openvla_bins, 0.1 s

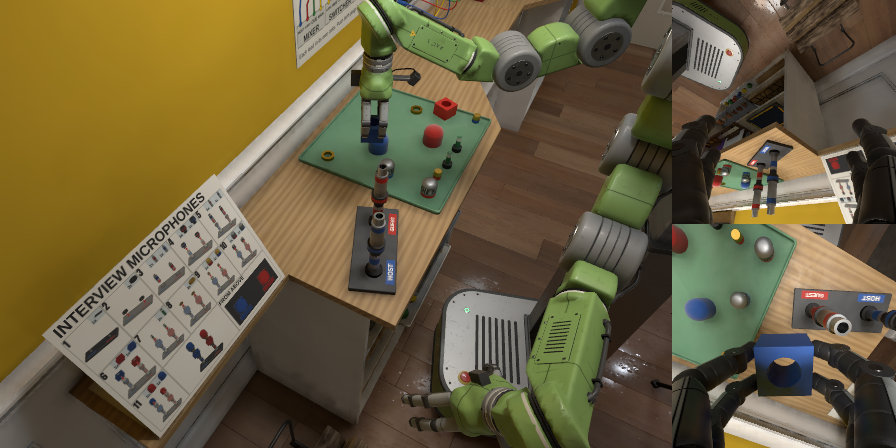R 84 -226 1090, 0 64 76, -3 76 -64, 46, tips 19 -31 146, 18 31 146, -18 31 146, -18 -31 146. L 190 276 773, -18 21 96, -94 26 -23, 126, tips 18 74 147, 18 -74 147, -18 -74 147, -18 74 147. Base. Camera 946, 0 -65 -76

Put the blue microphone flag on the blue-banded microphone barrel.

128 141 116 128 128 128 63 128 128 128 128 128 128 128 128 128 128 128 128 128 128 128 128 128 128 255 128 128 128 128 128 128 128 128 128 128 128 128 128 128 128
